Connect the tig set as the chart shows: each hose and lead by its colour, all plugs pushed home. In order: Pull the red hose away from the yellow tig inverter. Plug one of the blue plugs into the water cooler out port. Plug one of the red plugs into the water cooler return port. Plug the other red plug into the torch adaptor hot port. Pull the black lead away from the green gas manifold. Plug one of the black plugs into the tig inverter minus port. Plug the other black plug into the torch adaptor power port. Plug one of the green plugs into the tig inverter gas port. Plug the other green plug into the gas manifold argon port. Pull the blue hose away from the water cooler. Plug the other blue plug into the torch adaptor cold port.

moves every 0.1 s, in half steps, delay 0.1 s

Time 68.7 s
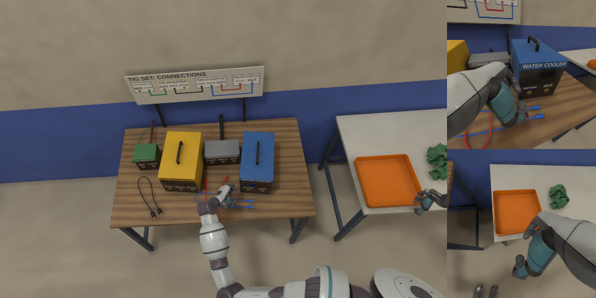C559 R720882377459588477543541580030t524523634i524593636m509554593e787822267 L490911409557582502496505400013t524465633i526418635m509446593e482898276

hold
hold
hold
hold
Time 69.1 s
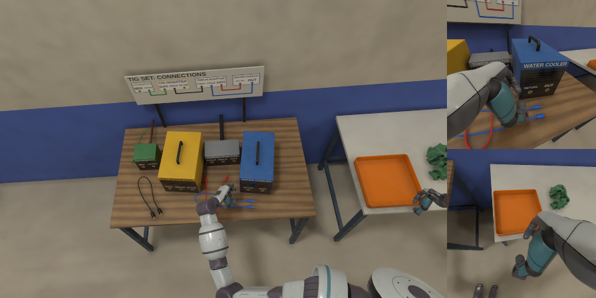C559 R719882378459588477543541580030t524523634i524593636m509554593e787822267 L489912409557582502496505400013t524465633i526418635m509446593e482898276

hold
hold
L503526502498502499500
L509550505497506501500
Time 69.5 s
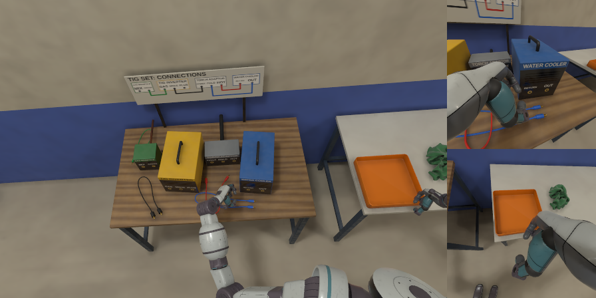C559 R719882378459588477543541580030t524523634i524593636m509554593e787822267 L489912409557582502496505400013t524465633i526418635m509446593e482898276

L513568506496508500500
L512572507496508500500
L510570506496508500500
L510558503496506500500
